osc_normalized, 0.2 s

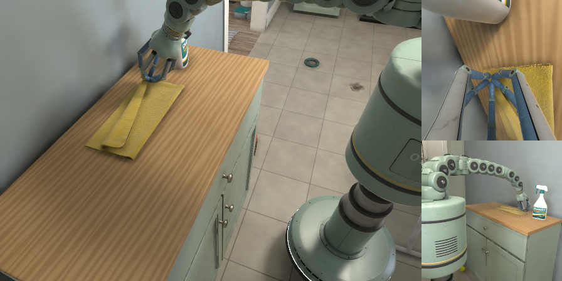R 58 -790 940, 2 -52 -86, 94 30 -16, 5, tips 0 -13 191, 9 -3 191, 2 3 191, -5 7 189, -12 -4 189. Camera 703 -298 1484, -62 -27 -74, -38 93 -3

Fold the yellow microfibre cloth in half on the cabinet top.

[0.001, 0.006, 0.096, 0.000, 0.000, 0.000, 0.56, 0.000, -0.068, 0.009, 0.095, -0.034, 0.011, 0.060, 0.086, 0.014, -0.051, 0.072, 0.014, -0.067, -0.024, 0.015]
